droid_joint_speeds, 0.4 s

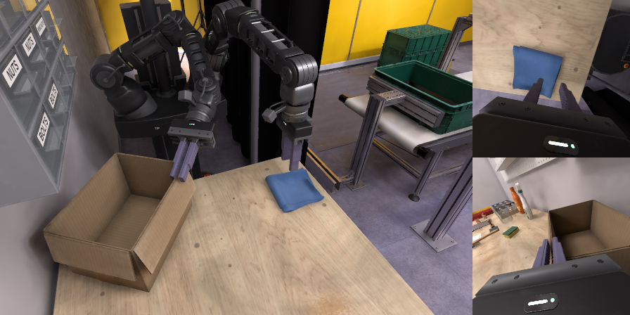R joints -80 81 -74 94 -21 28 92, 661 -80 152, 78 -52 -35, -56 -83 -1, 10. L joints -18 51 -37 59 9 75 78, 630 233 72, 1 0 -100, -100 6 -1, 41. Torso joints 545. Camera 1176 -117 592, -74 26 -62, 35 94 -3

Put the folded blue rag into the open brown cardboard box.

[-0.12, -0.02, -0.02, 0.18, -0.04, -0.20, -0.01, 1.00, -0.01, -0.04, 0.01, 0.19, -0.01, -0.21, -0.06, 0.63, 0.000]
